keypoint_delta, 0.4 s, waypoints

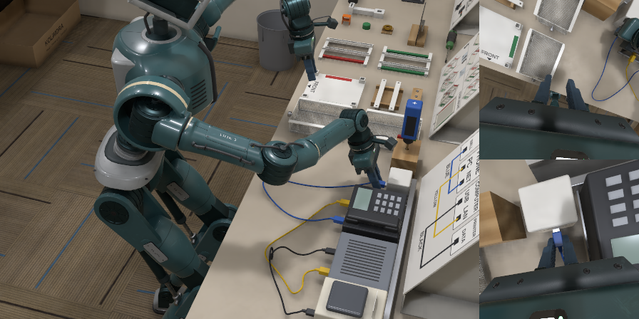R 372 1260 1459, 38 91 -12, -31 0 -95, 15. L 201 1060 1705, 26 97 -4, -14 -1 -99, 30. Base. Camera 1293, 0 63 78, 100 0 0

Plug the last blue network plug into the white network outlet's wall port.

R509499497496500485505500513 L500500500500500500500500500 B500500500
